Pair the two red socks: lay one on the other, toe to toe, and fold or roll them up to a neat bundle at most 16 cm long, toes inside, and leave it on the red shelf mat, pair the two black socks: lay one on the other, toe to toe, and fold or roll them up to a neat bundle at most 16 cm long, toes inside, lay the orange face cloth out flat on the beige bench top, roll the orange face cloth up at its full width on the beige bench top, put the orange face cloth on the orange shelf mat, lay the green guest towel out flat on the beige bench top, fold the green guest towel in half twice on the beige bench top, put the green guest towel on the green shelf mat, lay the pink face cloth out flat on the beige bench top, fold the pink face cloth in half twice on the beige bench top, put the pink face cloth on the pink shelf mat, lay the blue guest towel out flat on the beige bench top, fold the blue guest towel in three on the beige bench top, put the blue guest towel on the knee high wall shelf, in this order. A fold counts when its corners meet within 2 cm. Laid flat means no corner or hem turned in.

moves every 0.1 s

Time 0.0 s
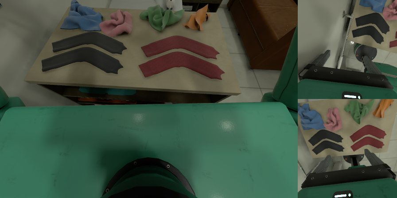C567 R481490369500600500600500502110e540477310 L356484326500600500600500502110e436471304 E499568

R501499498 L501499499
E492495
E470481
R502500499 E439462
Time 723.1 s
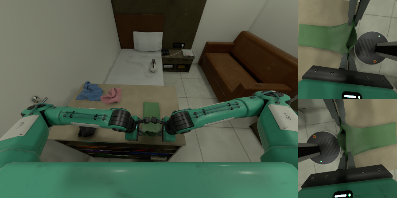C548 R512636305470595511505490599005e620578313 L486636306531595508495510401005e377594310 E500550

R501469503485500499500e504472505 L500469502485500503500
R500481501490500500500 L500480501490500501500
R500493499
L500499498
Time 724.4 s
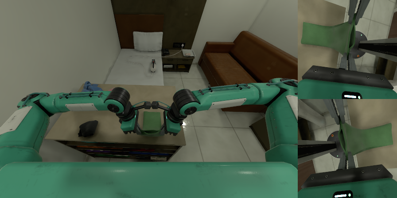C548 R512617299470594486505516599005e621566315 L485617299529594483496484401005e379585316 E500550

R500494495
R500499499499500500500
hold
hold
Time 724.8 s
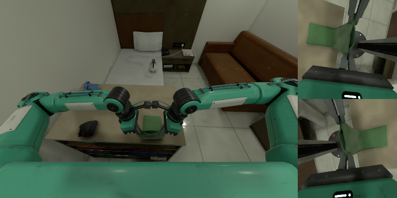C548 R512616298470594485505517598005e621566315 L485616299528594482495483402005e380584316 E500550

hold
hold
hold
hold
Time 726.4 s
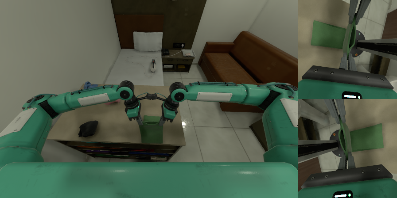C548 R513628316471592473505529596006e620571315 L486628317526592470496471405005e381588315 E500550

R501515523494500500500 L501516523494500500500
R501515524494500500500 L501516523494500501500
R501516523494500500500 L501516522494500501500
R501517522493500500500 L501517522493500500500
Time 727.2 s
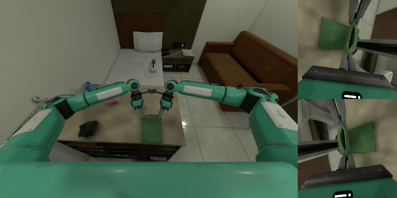C548 R514643336470583452504551586006e612581318 L487644337525583450496449414005e392595318 E500550

R500520518492501500500 L500519517492500500500
R500519515493500500500e483510507 L500519515493499501500
R501519513494500500500 L500519513494499501500e517505506
R501518512495500500500 L501518512495500500500
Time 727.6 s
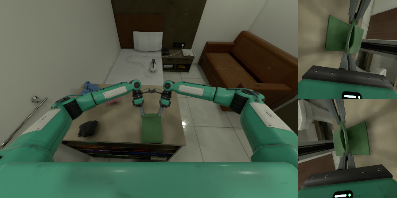C548 R514652342469577444504560580006e605585320 L488652343525577441496440420005e399598320 E500550

R500518510495500500500 L501517511495500500500
R501519510495500500500 L500519510495500501500
R500518509495500500500 L500518510496500501500
R500510506 L500510506498500500500
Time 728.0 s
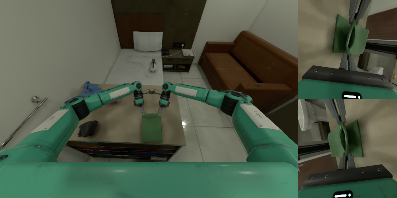C548 R514660347469572438504566575006e598591321 L488660348524573436497434425005e406601321 E500550

L500503501499500500500
hold
hold
hold
hold
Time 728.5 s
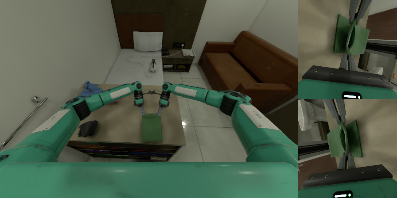C548 R514660347469573439504565576006e598591322 L488660348524573436497434425005e407601321 E500550

R502504500498499499500 L502504500499501501500
R505509500497499499500 L504508501497501501500
R506511501496499499500 L506510502496502502500
R506510501497498498500 L505510502497502502500
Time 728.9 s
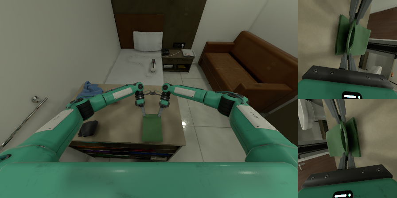C548 R516663348471571436504568573006e595593322 L490663349522570433496431427005e413602322 E500550

R503509500498498498500 L503509501498501502500
R501508499498499499500 L500509500
R500508499 L498508499499501501500
R500507499499499499500 L499507499499501501500
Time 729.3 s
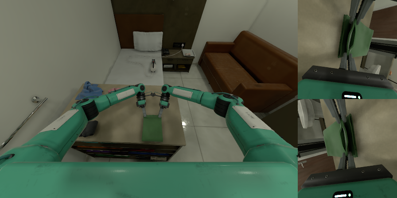C548 R517667348473569433503570571006e592595322 L490667350520569431497430429005e417604322 E500550

R500504499 L500504499
hold
hold
hold
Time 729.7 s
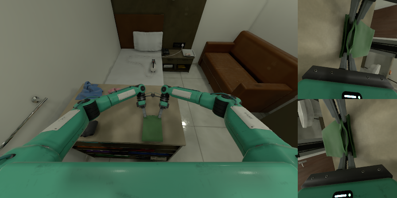C548 R517669348474569432504571571006e591596322 L490669350519569430497429429005e418604322 E500550

R500498498500500500514 L499498498500500500514
R500497497500500500513 L499497497
R500496497e500496502 L500496497
R499496497 L500495497
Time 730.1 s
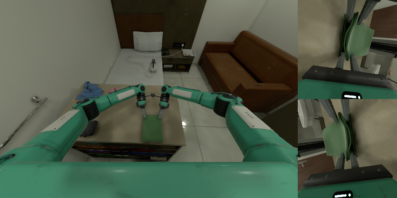C548 R517667348474569432504571571019e592595322 L490668349519569430497429429019e417604322 E500550

R499496501 L500496501
R500497504500500500504 L500497505500500500503
R500497507 L501498506
R500498507 L501498506
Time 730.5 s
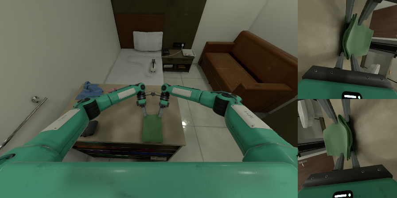C548 R517667350474569432503571571023e591594323 L490667351519569430497429429022e419603323 E500550

R500498508501500500500 L500498507501500500500
R501498509502500500500 L499498508502500500500
R501498510503500500500 L500498509503500500500
R500498509502500499505 L500498509503500500505e509493505
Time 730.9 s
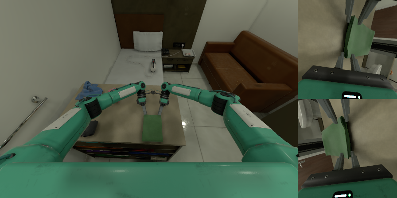C548 R517666354474570434504569572023e589594324 L490666355519571432497431428022e421602324 E500550

R500498505 L500498505e507494504
R500499501501500500500
R500499499501500500497 L500499499500500500497
hold
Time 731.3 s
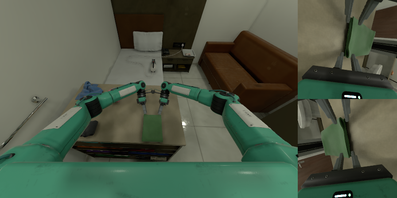C548 R517666355474571435504568573025e588593324 L491666357519571433497432427024e422601325 E500550

hold
hold
hold
R503494497506500500500 L496494496506500500503
R506488495512500500505 L493488494512500499505
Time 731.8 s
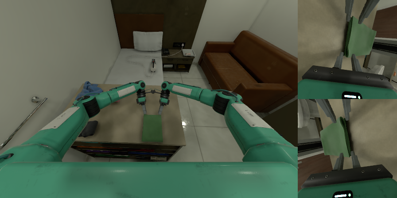C548 R518665354475575439504564577025e590592323 L489665356519575437497436423029e419600324 E500550

R507484493515500499500 L492484493515500499500
R506484492515500499500e528483495 L493484493515500499503
R506485494514500500500e526483494 L493485494514500499500
R507486494514500500505e524485493 L493486495514500499500
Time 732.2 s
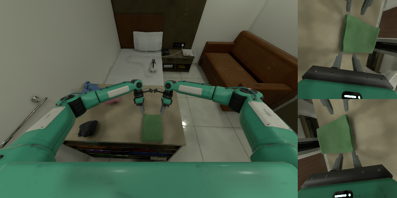C548 R521658352475587457504545589035e604584321 L487658354520587455496455411032e404597323 E500550

R507486493514500499500 L493486494514500499500
R506486493513500499500 L493486493513500499500
R504491495508500500500 L495490495508500500500
L498496498503500500505
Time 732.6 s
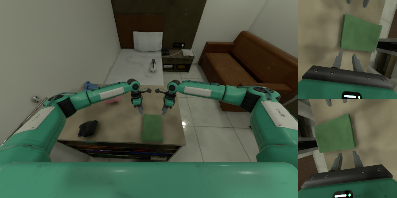C548 R523654351476593471505530595035e613579318 L484654352521593469496470405032e394593321 E500550

L500500500
Le502497502
L500499499499500500497
hold
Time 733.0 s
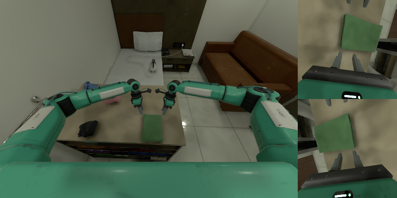C548 R523654350476593471505531595035e613579318 L484654352521593469496469405034e394593320 E500550

hold
hold
hold
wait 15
R497498487508500501503 L502499487508500499503
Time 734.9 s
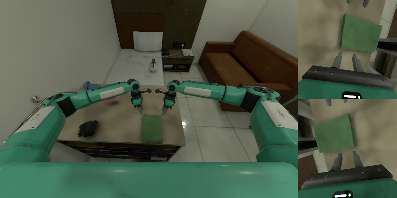C548 R523654350476593471505531595035e613579318 L484654352521593469496469405034e394593320 E500550

R494498474515500501506 L504499474515500497507
R493497467518500501500 L504497467518501497500
R492497468518500502503 L504497467518500497503
R493498470517500502500 L505498469517500497500
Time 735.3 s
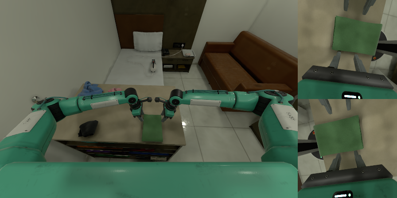C548 R521654339474596494504507600044e620579313 L486654340525597492495493400044e385594315 E500550

R493499471517500502503 L505499470517500497503
R493499470518500502500 L505498471517500496500
R493499469518500501504e503512493 L505498469517501496503
R492498470517500501500 L504498469517501497500
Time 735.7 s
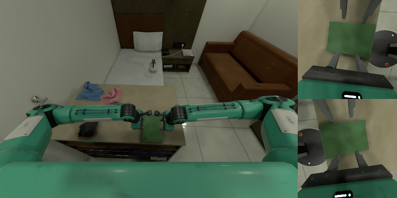C548 R518653326472594520505481598051e623583308 L488653328530594517495519402050e379598309 E500550

R492499472517500502500 L504500470517500497503
R495505477517499502500 L503506476517500497500
R498510483517499501505 L501511482516501498503
R499513486516499501500 L499513485516501498500
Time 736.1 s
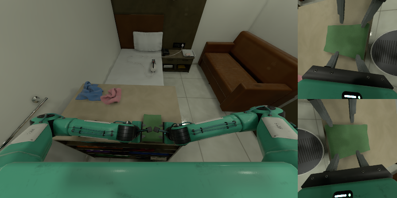C548 R515656316470584545504455589056e623594304 L489656317534584541495545411056e378606302 E500550

R499513486516499501503 L499514486516501498503
R499514485516499500500 L499514486516501498500
R499514485516499500503e495525486 L499513486516501497500e497517480
R499514485517499501500e495523485 L499513485516501497500
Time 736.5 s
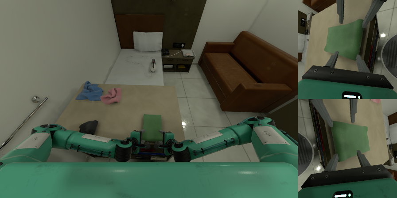C548 R515662310468571563503435576062e621605297 L489662311538571559496565424059e377615293 E500550

R499513486517499501503e496523483 L499513485516501498505
R500513485516499501500e496522483 L499513485516501498500
R500514486515499501500 L500513486515501498500
R500515492510499500500 L500515492510501499500
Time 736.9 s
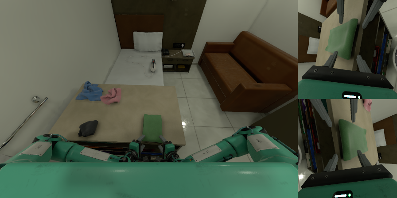C548 R515668305467557575503421561065e619615290 L489668306540557572497579439064e377622284 E500550

R500516499505499500500 L500517499506501499500
R500518502503500500500 L500519502
R499517502502500500500 L500518502502500500500
R500512502 L500512501
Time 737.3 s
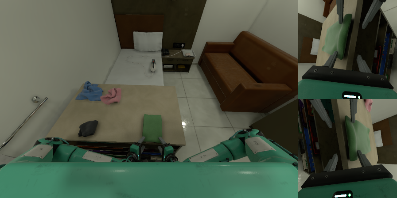C548 R515676305466552578503417556065e618618288 L489676306541552575497583444064e378625281 E500550

R500507502 L499507502
R500505502e498499504 L499505503
R500504502500500500500 L500504503
R500503498 L500503499
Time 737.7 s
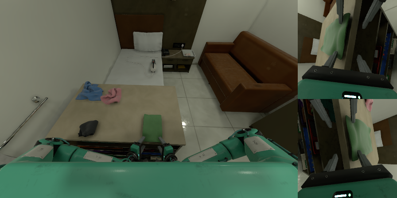C548 R515678306466551579503417555065e617619289 L489678307541551575498583445065e378625281 E500550

R500502494 L499502494
R500501491 L499502491e501501500
R500501490 L500501489
R500501490 L500501489
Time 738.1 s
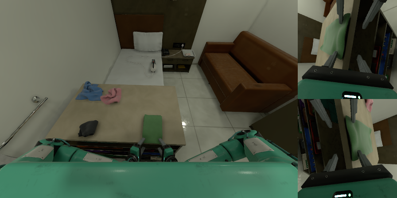C548 R515678304466551579503417555066e617620287 L489678305541551575498583445065e378626280 E500550

R500501490 L500501489
R500501489 L499502489
R500501489 L499502490
hold
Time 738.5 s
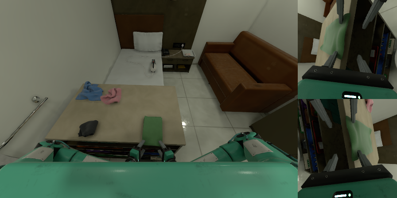C548 R515678300466551579503417555066e616621285 L489678301541551575498583445065e378627278 E500550

L500501496
hold
hold
R500496498 L499496498
R500490497e501496504 L499491498
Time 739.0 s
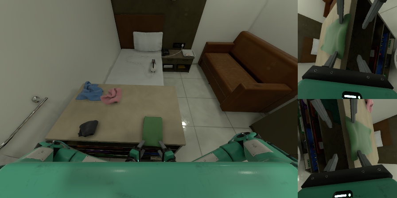C548 R515677299466551579503417556065e616621285 L488677300541551575498583445064e378627278 E500550

R500487498 L500487498
R500487499 L501487499
R500491504 L500491504
R500494510 L500494510
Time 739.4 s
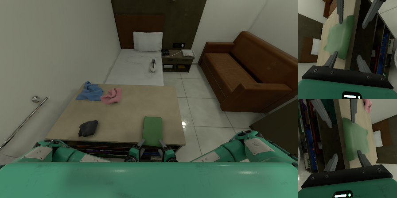C548 R515673300466552578503417556065e617620287 L488673302541552575497583444064e377626279 E500550

R500496513 L501496513e501495510
R501498512 L501498512e501495510
R501502506 L501501506
R500505500 L500505499
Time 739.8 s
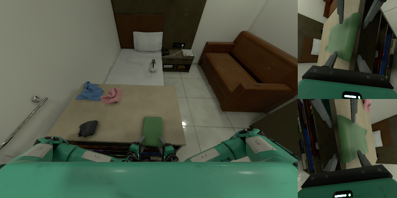C548 R515673304466552578503417556065e618618288 L489673305541552575497583444064e377624281 E500550

R499507497 L500507496
R500507496 L499508496
R500505496 L499505496
R500503495 L500502495
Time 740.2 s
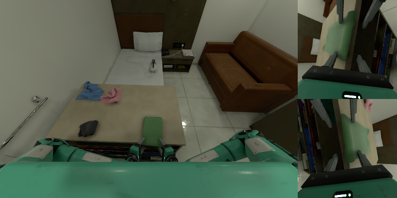C548 R515676303466552578503417556065e618619287 L489676304541552575497583444064e378625280 E500550

R500502494e498501501 L500501494
R500502494 L500502494
R500501495 L499502494
R500502494 L500502495
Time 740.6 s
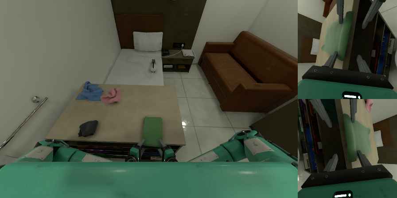C548 R515677301466552579503417556065e617620287 L489677302541552575497583444064e378626279 E500550

L500501496
hold
hold
hold
R500494499 L500493501
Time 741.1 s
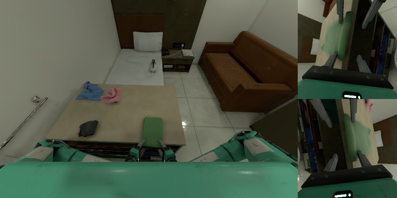C548 R515677301466552579503417556065e617620286 L489677301541552575497583444064e378626278 E500550

R500489499500500500503 L500488502
R500490502 L500490504
R500494506500500500495 L500495506500500500503
R500496508 L500497508500500500503e500496508
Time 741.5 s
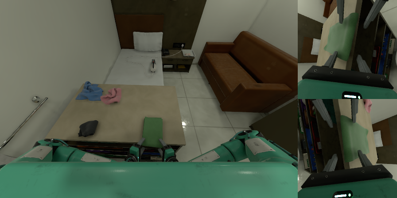C548 R515673302466552578503417556067e618619287 L489673303541552575497583444067e377625280 E500550

R500497507501500500487 L500497507500500500486
R500497503 L501496503
R500496499500500500491 L500496499500500500491
R500495497 L500496497
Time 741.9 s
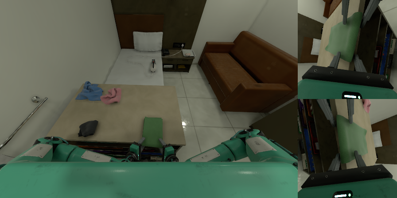C548 R515672304466552579503417556045e618618287 L489672305541552575497583444044e377624281 E500550

R500496497500500500493 L500496497501500500493
R500497497 L500496497
R500497496500500500493 L500497497500500500493
R500497496e499499503
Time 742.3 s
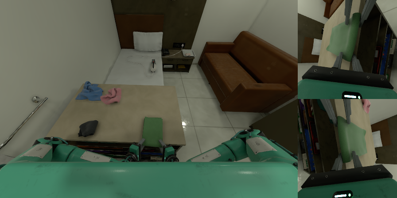C548 R515671303466552578503417556031e618618287 L489671304541552575497583444030e377624281 E500550

R500498497500500500490 L500498498500500500492
R500499498500500500490 L500499498
R500500498500500500496 L500500497500500500494
R500501497 L500501497
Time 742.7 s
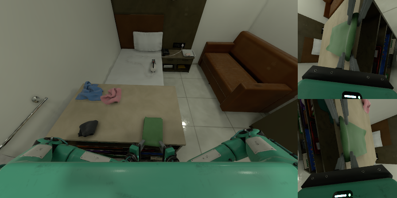C548 R515670302466552578503417556017e618618288 L489670304541552575497583444016e377624281 E500550

R500501497501500500492 L500501498500500500494
R499501498 L500501498
R499501498500500500500 L500501498
L500501498
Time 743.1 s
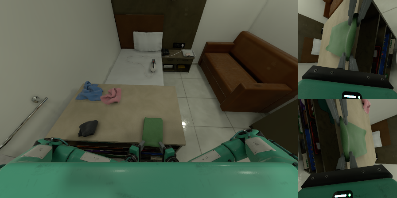C548 R515671301466551579503417556013e618619287 L489671303541552575497583444012e377625280 E500550

hold
R500500499500500500507
R500500499500500500490 L500500499500500500494
L500500499500500500494
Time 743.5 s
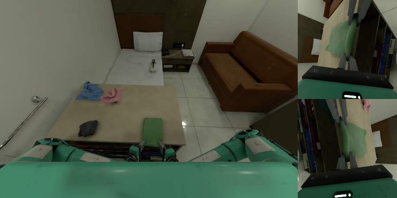C548 R515671301466552579503417556014e618619287 L489671303541552575497583444010e377625280 E500550

hold
hold
hold
L500500499500500500505
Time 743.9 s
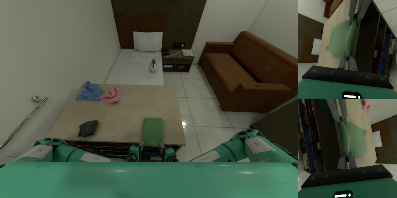C548 R515671301466552579503417556010e618619287 L489671303541552575497583444010e377625280 E500550

R500500499500500500495 L500500499500500500490
R500500499500500500495
R500500499500500500495
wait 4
R501488502498500500500 L499488502498500500500
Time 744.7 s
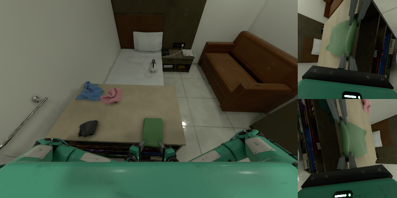C548 R515671301466552578503417556010e618619287 L489671303541552575498583444009e377625280 E500550

R501476504496500500500 L499477505496500500500e496489511
R500471507495500500500 L500471507494500500500e497487516
R500472509494500500500 L501472509494500501500e498487516
R500472511494500500500 L501472510494500501500e498487516
